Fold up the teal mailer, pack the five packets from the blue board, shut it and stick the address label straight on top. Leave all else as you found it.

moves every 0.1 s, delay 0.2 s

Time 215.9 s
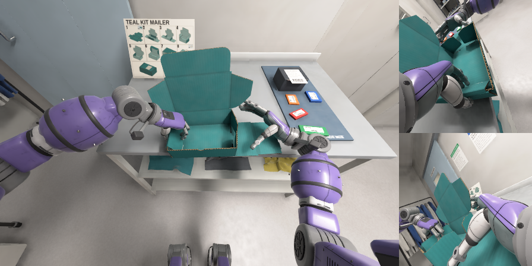C554 R542600329403523495486462592096t518469614i523635606m504623622r486621616e568600242 L478612326493600505405495468034t514478625i524431626m506429626r490459564e401563271 E500554

R502509500
R504507500
R506506500
R507506500
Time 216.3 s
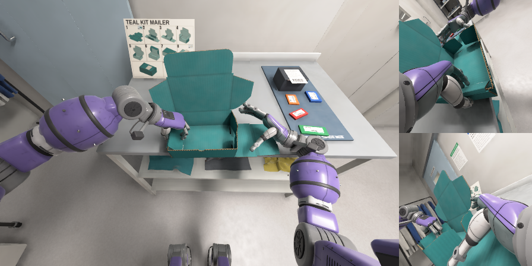C554 R543604329403523495486462592096t518469614i523634607m504623622r486621616e568600242 L478612326493600505405495468034t514478625i524431626m506429626r490459564e401563271 E500554

R508505499i500498501
R512503499i500497502
R515500499
R514499496
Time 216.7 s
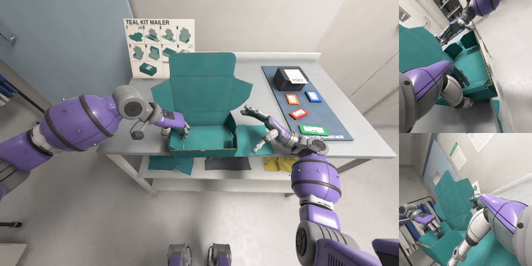C554 R546606329403523494486462591096t518469614i524632609m504623622r486621616e570599243 L478612326493600505405495468034t514478625i524431626m506428626r490459564e401563272 E500554

R510498491
R505496485
R500495482
R499497487
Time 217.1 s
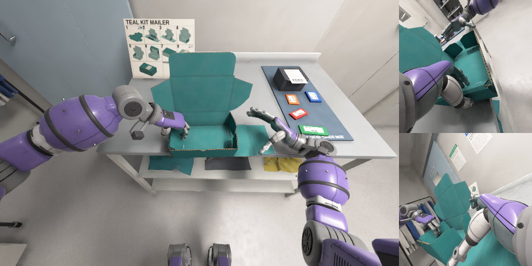C554 R551605326403523494486462591096t518469614i524630610m504623622r486621616e572599241 L478612326493600505405495468034t514478625i524431626m506429626r490459564e401563272 E500554

hold
R500500500
hold
Ri499493505
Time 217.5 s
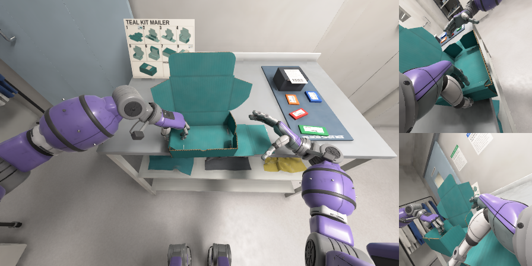C554 R551604322403523495486462592096t518469614i524630610m504623622r486621616e572600237 L478612326493600505405495468034t514478625i524431626m506429626r490459564e401563272 E500554

Ri499494505
Ri499494505
Ri500494504
Ri500495503
